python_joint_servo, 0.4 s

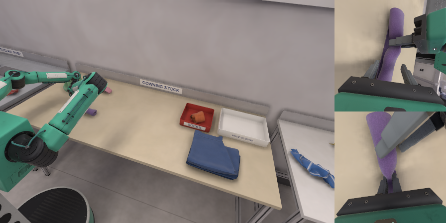R joints 113 9 -127 91 -74 49 -12, 627 18 26, 18 11 -98, 98 -10 17, 12. L joints 94 14 -115 49 -33 99 -55, 655 90 50, -62 -33 -71, -76 3 65, 64. Torso joints 530. Base. Camera -236 -860 901, 76 18 -62, 29 -96 7
right.servo_j([1.972, 0.150, -2.218, 1.582, -1.283, 0.863, -0.214])
right.gripper.move(0.012)
left.servo_j([1.644, 0.248, -1.999, 0.856, -0.581, 1.726, -0.961])
left.gripper.move(0.064)
torso.move(0.530)
base.move(0.000, 0.000, 0.000)

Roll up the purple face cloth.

right.servo_j([1.971, 0.150, -2.219, 1.581, -1.283, 0.863, -0.213])
right.gripper.move(0.007)
left.servo_j([1.734, 0.341, -1.993, 1.065, -0.690, 1.501, -0.958])
